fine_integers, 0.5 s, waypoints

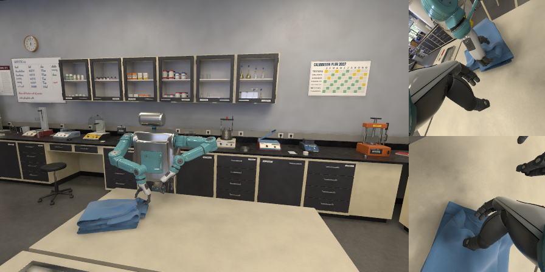R 442 54 92, -1 -53 -85, 1 85 -53, 64, tips 15 7 124, 21 86 126, 4 86 125. L 407 236 166, -6 7 -100, -66 74 10, 51, tips 15 -14 125, 21 -80 125, 4 -80 125. Base. Camera 1601 683 778, -97 -15 -18, -16 99 1
44237,5350,9227,-169,-30191,8580,6382,1473,744,12400,2122,8621,12552,403,8631,12503,40695,23605,16582,11086,-29011,-1431,5127,1507,-1394,12470,2071,-8018,12531,397,-8024,12532,0,0,0

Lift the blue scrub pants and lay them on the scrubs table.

44268,5153,8227,-176,-30202,8565,6233,1476,1089,12400,2122,8368,12553,405,8391,12505,40630,23647,16506,11086,-29010,-1432,5116,1521,-1365,12471,2067,-8038,12532,401,-8030,12528,38,35,-3
